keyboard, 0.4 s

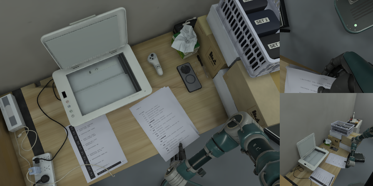R 222 1131 115, 9 41 91, 27 87 -42, 21, tips 15 29 124, 21 66 125, 4 65 125, -13 63 121, -28 65 109. Camera 1913, 2 94 33, 100 -2 0

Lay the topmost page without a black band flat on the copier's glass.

> d1 f2 s1 i1 e5 l2 x13 thumb 0 4 0 index 0 -3 0 middle 0 -4 0 ring 0 -5 0 little 0 -5 0
